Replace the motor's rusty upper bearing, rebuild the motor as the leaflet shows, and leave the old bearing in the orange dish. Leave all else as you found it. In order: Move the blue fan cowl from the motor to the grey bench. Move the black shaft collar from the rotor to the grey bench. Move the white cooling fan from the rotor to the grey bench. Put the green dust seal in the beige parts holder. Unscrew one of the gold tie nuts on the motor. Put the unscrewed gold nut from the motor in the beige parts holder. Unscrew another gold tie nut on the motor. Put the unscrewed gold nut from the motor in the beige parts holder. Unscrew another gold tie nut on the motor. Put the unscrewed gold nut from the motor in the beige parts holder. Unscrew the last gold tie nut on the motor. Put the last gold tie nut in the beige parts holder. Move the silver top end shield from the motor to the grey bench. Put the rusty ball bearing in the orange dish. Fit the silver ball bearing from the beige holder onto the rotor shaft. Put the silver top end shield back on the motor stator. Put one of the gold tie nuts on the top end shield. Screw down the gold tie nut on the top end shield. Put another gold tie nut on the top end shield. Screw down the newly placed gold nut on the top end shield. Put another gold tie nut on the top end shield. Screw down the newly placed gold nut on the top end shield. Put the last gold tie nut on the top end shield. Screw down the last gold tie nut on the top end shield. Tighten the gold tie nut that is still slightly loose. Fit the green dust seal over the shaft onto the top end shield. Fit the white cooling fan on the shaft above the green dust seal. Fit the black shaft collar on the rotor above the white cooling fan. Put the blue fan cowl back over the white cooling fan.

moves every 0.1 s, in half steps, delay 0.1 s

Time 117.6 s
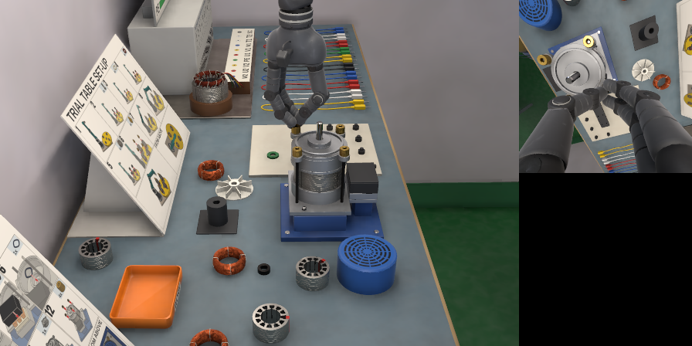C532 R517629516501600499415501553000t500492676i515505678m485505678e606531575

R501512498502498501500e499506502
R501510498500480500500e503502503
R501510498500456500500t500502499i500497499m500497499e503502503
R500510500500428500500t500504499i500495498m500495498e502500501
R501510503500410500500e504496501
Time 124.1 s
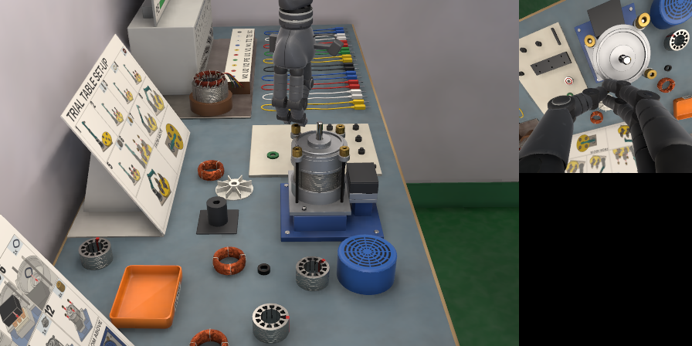C532 R517628517500600500442500419000t500492675i515505678m485505678e608522572

R502496494500588500500
R502494494500588500500t500499500e499510504
R503498499500592500500
R501498496500592500500
R501498496500592500500t500501500e496516505
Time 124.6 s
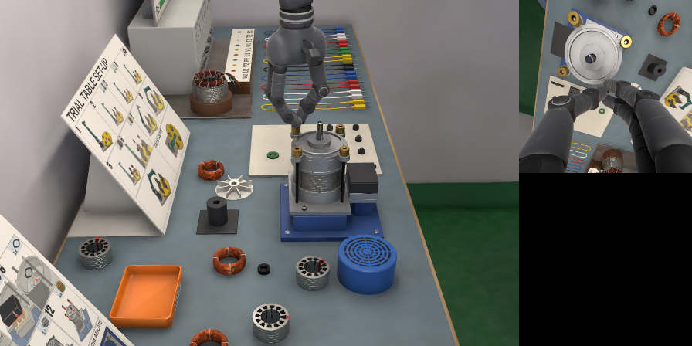C532 R518628517500600500400500492000t500492675i515505678m485505678e608524573

R500498494502588501500
R500496494502586501500e495528509
R501502496500568500500t500499500
R501510498500534500500
R501514496500504500500t500499500
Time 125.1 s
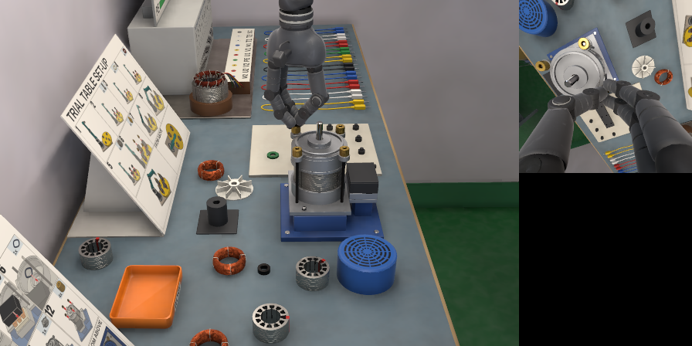C532 R517629516500600500416500555000t500492675i515505678m485505678e607528574

R501508496500484500500t500501500
R501510496500462500500t500502500i500497499m500497499
R501510498500432500500t500505499i500495498m500495498
R502510501500410500500t500504499e503494499
R500510500500404500500i500496498e503492499
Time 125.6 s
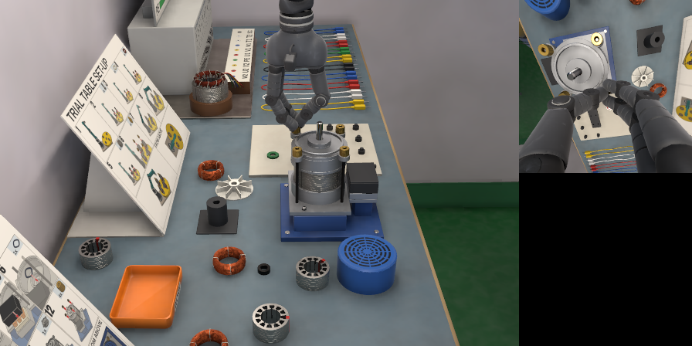C532 R518630516500600500401500511000t500493674i515504677m485505678e607527573

R500510500500404500500e501494498
R500510500500404500500m500496498e503494499
R500508500500404500500e503494499
R498508499499404502500e503496499
R498508499499406502500e503494499
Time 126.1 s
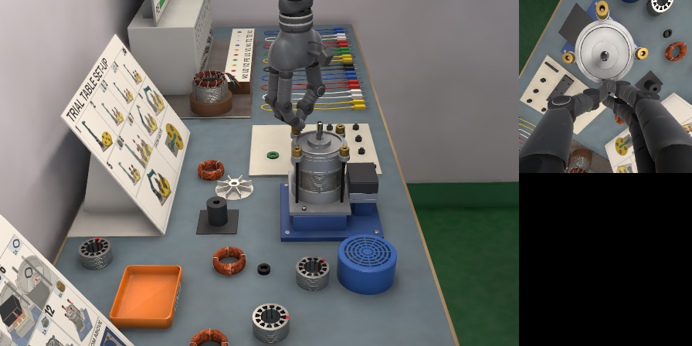C532 R517630517500600500430500428000t500493674i515504677m485504677e607523572

R501508498500406500500e501494498
R499508497500404500500e501494498
R499508497500404500500e503494499
R499508497500404500500e503492499
R499508496498404499500e501492496
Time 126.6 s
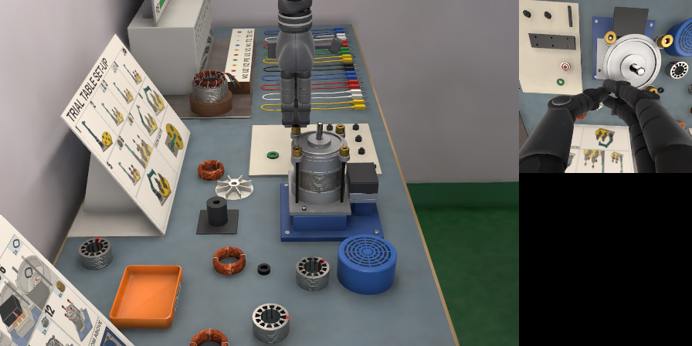C532 R517630517500600501512501401000t500494674i515505677m485505677e607519570

R501508496498404499500e501492496
R501508496500404500500e501492496
R501508496500406500500e501490496
R502508494498404499500e501492496
R501508496498404499500e499492496
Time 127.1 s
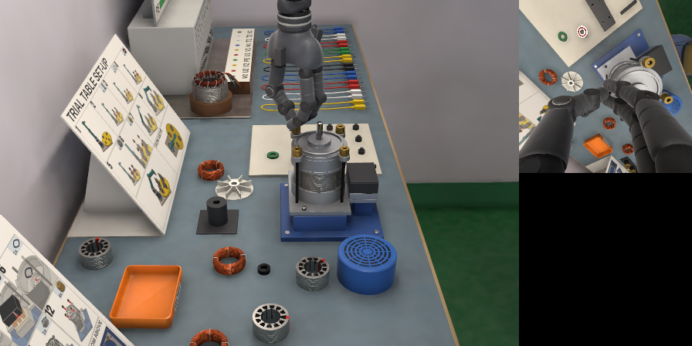C532 R516630517500600500585500448000t500494674i515505677m485505677e608514568

R501508496500404500500e499490496
R504508495500404500500e500490494
R504508495500404500500e500490494
R503508497500404500500e498490493
R503508497500406500500e498488493
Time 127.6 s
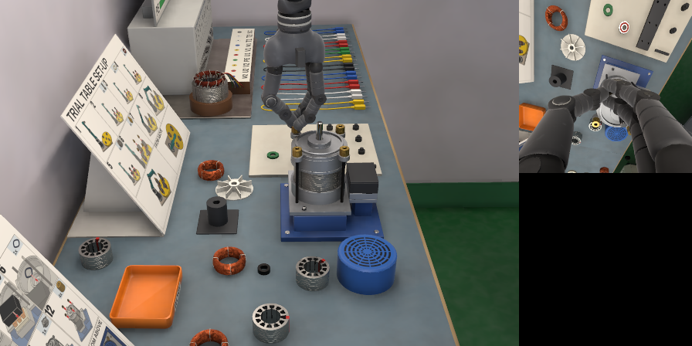C532 R516630516499600500593501535000t500494674i515505677m485505677e608509565

R505508497500406500500e499488491
R504508499501404498500e497486489
R504508499501404498500e497486489
R504508499500404500500e497488491
R504508499500404500500e497488491
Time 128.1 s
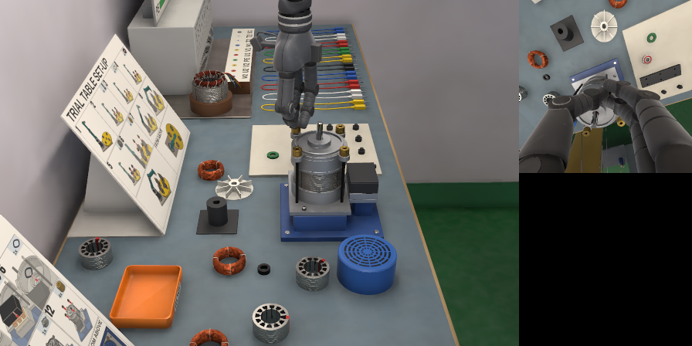C532 R517629516500600500531500595000t500494674i515505677m485504677e608503561

R504508499500404500500e496486486
R504508501500404500500e496486486
R504508501500404500500e496486486
R504508501500416500500e495488488
R502508501500452500500
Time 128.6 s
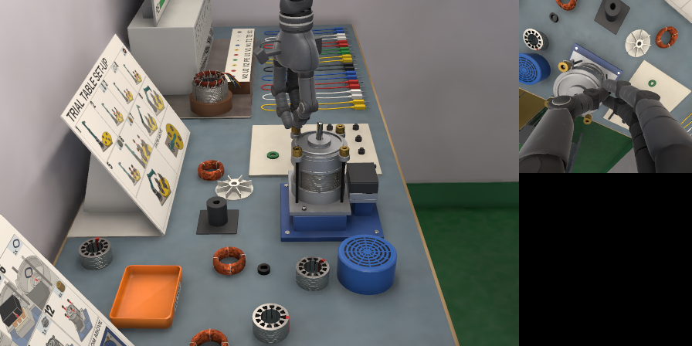C532 R517629516500600499447501585000t500494674i515505677m485504677e609497557

R502508501502484501500
hold
hold
R500498500500506500500e499512508
R500488500500518500500e502524520
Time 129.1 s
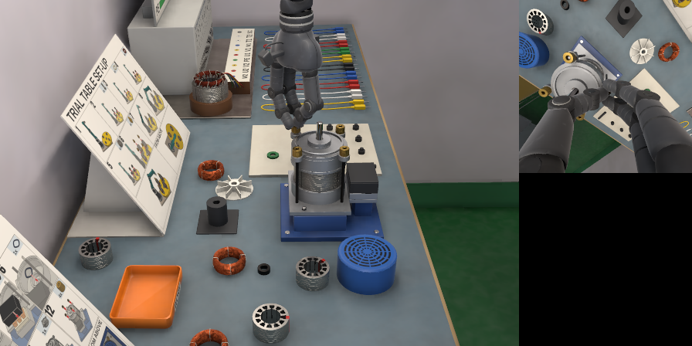C532 R517629516500600499443501582000t500493675i515505677m485504677e609497557

R501488498502546501500e502536528
R501492496502576501500i500494498m500494498
R501496496500590500500i500496498m500496498
R499496496500594500500
R499498496503594499500m500497498e493522510
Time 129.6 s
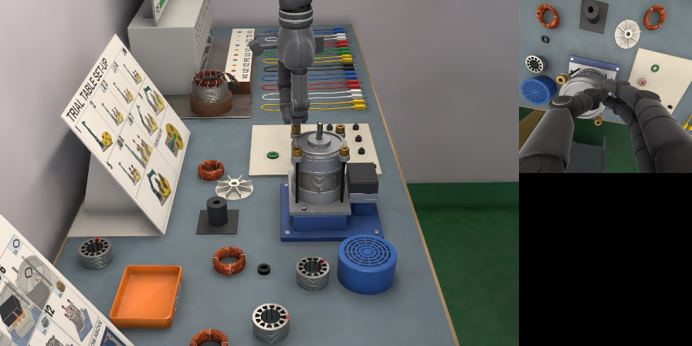C532 R517628516500600499509501600000t500493675i515504677m485504677e609505563

R501498498503594499500m500496498
R499496497500592500500e498522512
R500498500500594500500t500499501i500499500m500499500
R501498498502592501500i500499500m500499500
R501498498502590501500i500499500m500499500e497508503
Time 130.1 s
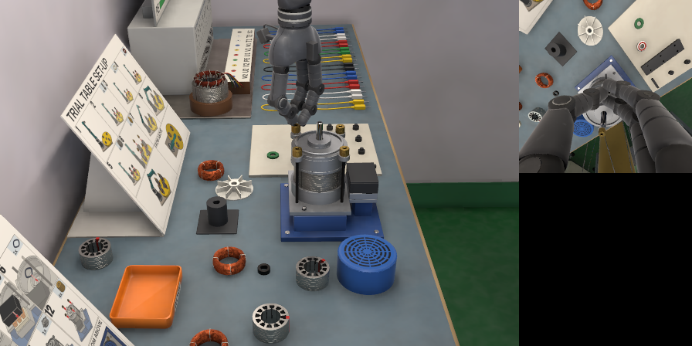C532 R517628516500600500584500555000t500493675i515505678m485505678e609511566

R499498497500586500500t500499500i500500499m500500499e498500499
R499496496500586500500
R503498499500592500500
R502498501500594500500i500499500m500499500e496522511
R502498501501592498500
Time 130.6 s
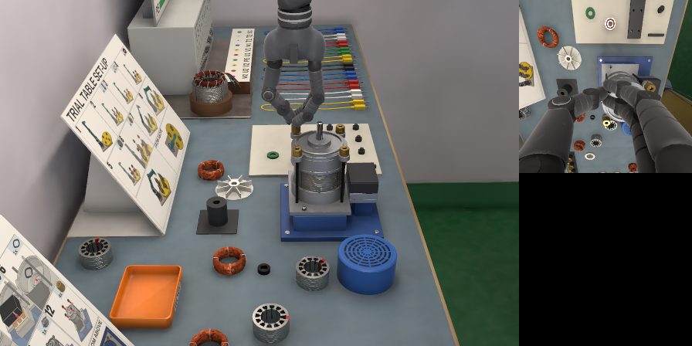C532 R517628517500600500596500472000t500492675i515506677m485506677e609513568

R501498496503594499500
R503498497502594501500e498520508
R503496497500592500500
R503498497500592500500e498518508
R503498499502594501500
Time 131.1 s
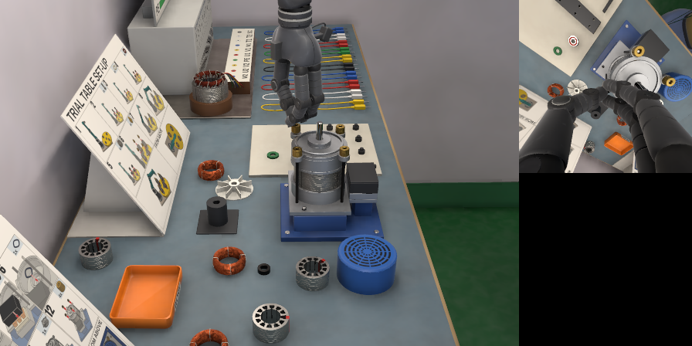C532 R517628517500600500537500407000t500492675i515505678m485505678e608518570

R503496499502592501500
R503498497500592500500e498520508
R503498497500594500500
R503498497500594500500e498518508
R501498496500592500500
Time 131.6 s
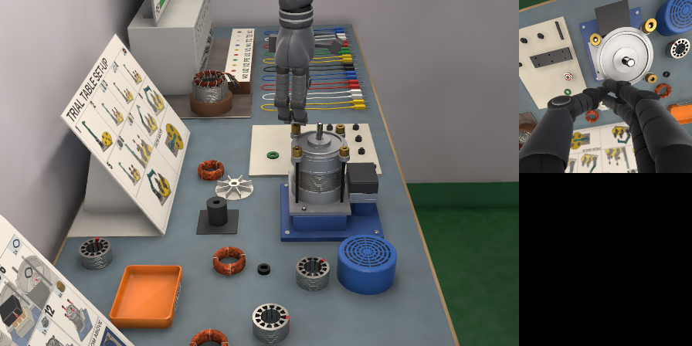C532 R517628517500600500451500413000t500492675i515505678m485505678e608522572

R501496496500588500500e497510503
R504498495500588500500e500502500
R502496494500588500500
R501498496500586500500e499512504
R501508496500554500500e498502499
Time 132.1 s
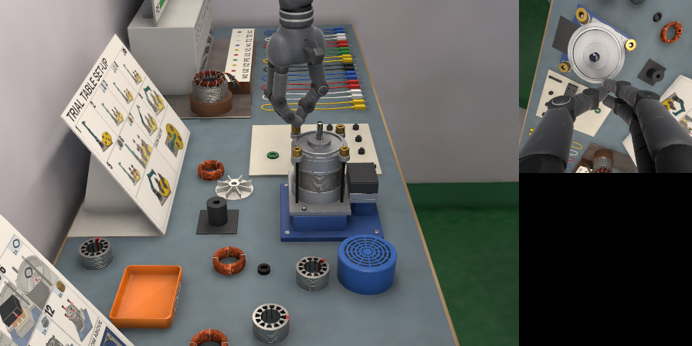C532 R517628517500600500402500480000t500492675i515505678m485505678e608523572

R501514496500514500500e497498497
R503512497500490500500e498500499
R505514497500472500500
R504514499501444498500
R504512499501420498500t500501500i500499501m500497499e497496495
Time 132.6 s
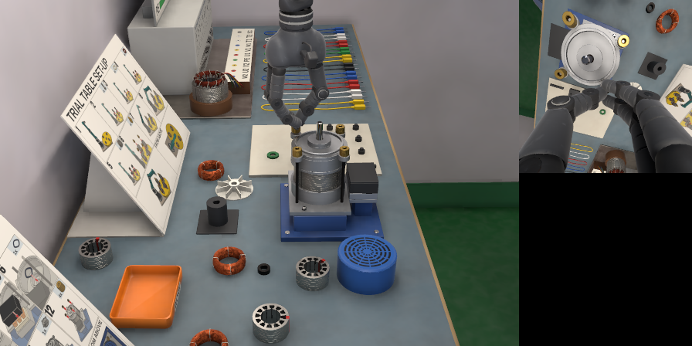C532 R517629517500600500406500466000t500492675i515503675m485505678e608521572

R504512499500408500500t500502499i500498501m500496499e500490494
R504512501500404500500
R504512501502404501500i500498501
R504512501502404501500e497492495
R502512501502406501500e498488493
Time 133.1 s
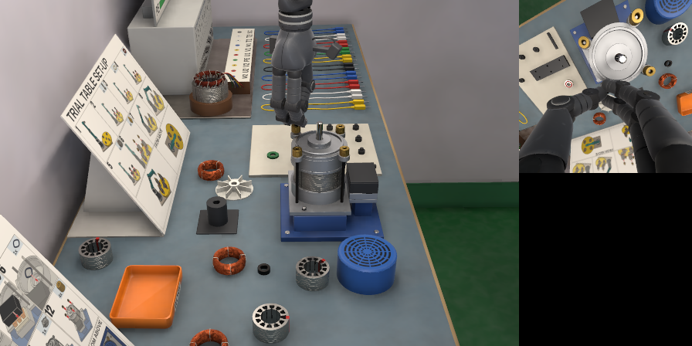C532 R517629517500600500467500406000t500492675i515503675m485503678e608517569

R502512501500406500500e498490493
R502512501500406500500t500503499m500497499e498492493
R499512502502404501500t500504499i500498501e497492495
R499512502502404501500i500497500m500496498e497494495
R500512500500404500500t500505498i500496500m500495498e499492496
